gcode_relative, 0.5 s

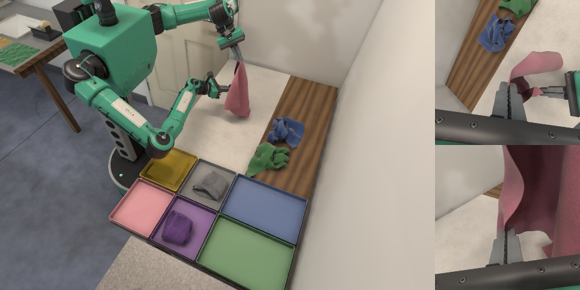R 517 220 139, 68 67 -30, 70 -71 0, 2. L 569 194 349, 49 1 -87, -81 -36 -46, 2. Base. Camera 907 -759 1013, -26 56 -79, 90 43 0

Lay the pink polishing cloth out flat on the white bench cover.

T1 G91 G1 X-22.0 Y-18.0 Z5.4 A-1.9 B1.4 C1.9 S0.0
T2 G91 G1 X-4.7 Y-1.4 Z-8.2 A-6.7 B3.0 C11.8 S3.9
